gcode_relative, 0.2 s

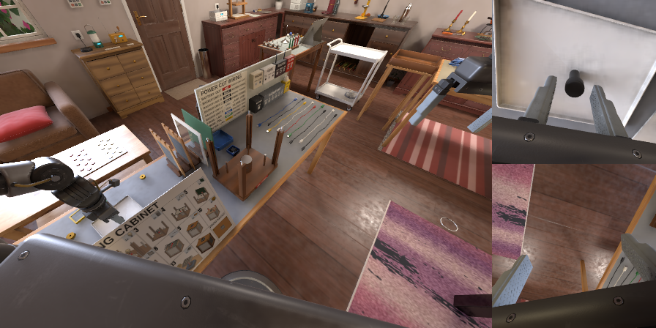R 520 -361 1233, 0 0 -100, 0 100 0, 110. L 270 568 819, 0 0 -100, -37 -93 0, 42. Base. Head 12 50. Camera 125 16 1455, 63 13 -77, 21 -98 0

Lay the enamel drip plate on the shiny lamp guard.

T2 G91 G1 X0.1 Y1.0 Z-9.8
